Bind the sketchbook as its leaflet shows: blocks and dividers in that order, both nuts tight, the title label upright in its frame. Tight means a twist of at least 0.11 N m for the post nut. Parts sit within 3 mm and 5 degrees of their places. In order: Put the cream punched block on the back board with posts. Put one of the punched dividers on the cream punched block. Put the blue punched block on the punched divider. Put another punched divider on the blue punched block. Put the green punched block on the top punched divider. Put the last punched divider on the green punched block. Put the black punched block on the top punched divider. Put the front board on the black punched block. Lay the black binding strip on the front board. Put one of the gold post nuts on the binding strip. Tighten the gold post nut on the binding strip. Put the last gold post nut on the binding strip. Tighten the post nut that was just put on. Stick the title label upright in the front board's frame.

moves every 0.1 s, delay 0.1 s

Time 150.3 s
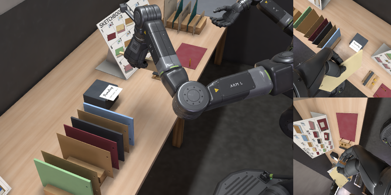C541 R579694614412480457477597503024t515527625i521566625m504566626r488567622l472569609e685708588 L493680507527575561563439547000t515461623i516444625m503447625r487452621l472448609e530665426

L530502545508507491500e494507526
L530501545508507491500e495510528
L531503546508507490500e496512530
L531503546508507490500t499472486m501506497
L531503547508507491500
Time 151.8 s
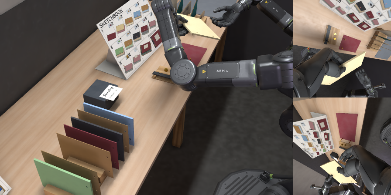C541 R579694614412480457477597503024t515527625i521566625m504566626r488567622l472569609e685709588 L540685578576523561531405497001t513462624i519445625m504446625r487449622l472448609e533681477

L505499505i500517492
hold
L501499499500500500500i503519491r501505498
hold
Li502518492
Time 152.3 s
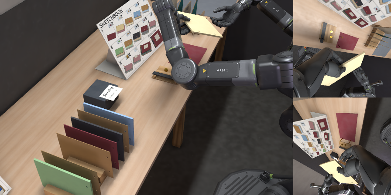C541 R579694614412480457477597503024t515527625i521566625m504566626r488567622l472569609e685709588 L542685581577519561529404494001t513462624i521446625m504446625r487449622l472448609e534682481

Li498512495m501506498
hold
Lt502469486r502507497
hold
L500498498e498496499
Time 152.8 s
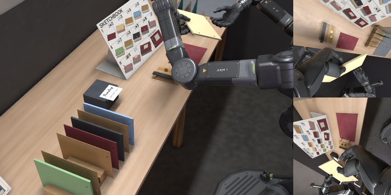C541 R579694614412480457477597503024t515527625i521566625m504566626r488567622l472569609e685709588 L542685581577520561529404495002t512463624i523446625m504446625r487448622l472448609e534682481

R500499498
L500499498
hold
hold
Lt503469485i497513494r501507496
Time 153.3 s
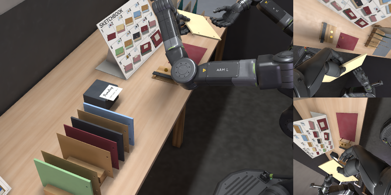C541 R579694613412480457477597503024t515527625i521566625m504566626r488567622l472569609e685709588 L542685581577520561529404494002t513463624i523446625m504446625r488448622l472448609e534681480

R495501499501498504500
R483505498502496510500
R475507496503495514500 Lt504470486i499515494r501505497
R474505494502496513500
R477500492502497509500i500499500m500499499r500499500l500499500
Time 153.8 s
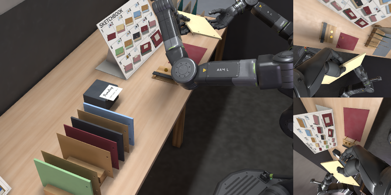C541 R571696612418469452463593504024t515527625i521566625m504566626r488567622l472569609e679710585 L542685581577520561529404495002t513462624i522445625m504446625r488448621l472448609e534681480

R481495491501499504500e481500494
R487494491t500507500i500496500m500495500r500495500l500495500
R494497494i500496500r500495500l500495500
R499499498t500506499i500495500m500496500r500495500l500495500
Rt500506499i500495500m500495500r500495500l500495500
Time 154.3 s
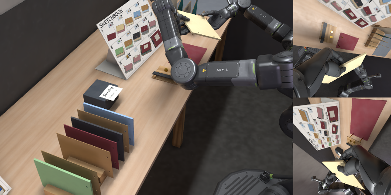C541 R564695609421465450458591504014t515533625i521562625m504562625r488562622l472564609e672711583 L542685581577519561529404494002t514462624i523445625m504446625r488448621l472448609e534681480

Rt500505500i500495500m500495500r500495500l500495500
Ri500495500m500495500r500495500l500495500
Rt500504500m500495500r500494500l501495500 Lt504470485i497515493m500507497r500504498
Rt500499500i500500499m500495500r500494500l501495500
Rt500503499i500498499m500499499r500495500l500495500
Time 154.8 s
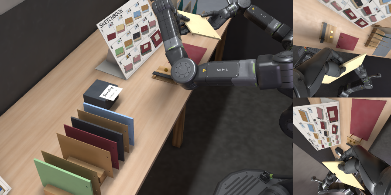C541 R564695609421465450458591504004t515537625i521558626m504555626r488554622l472557609e672711583 L542685581577519561529404494002t513462624i521445625m504446625r487448621l472448609e534681480

Rt502516494i499491497m500498498 Lt502484494i501508497m500503498r501502499
Rt503528488i499486495m500495497 Lt500501500i502501500m501500500r501500500
Rt504533484i499482493m501492496r501495497 Lt500502500i501500500m501499500r500499500l500499500
Rr501494497 Lt500501500i500499500m500498500r500498500l500498500
Rr501493497 Lt500501500i500498500m500498500r500497500l500497500
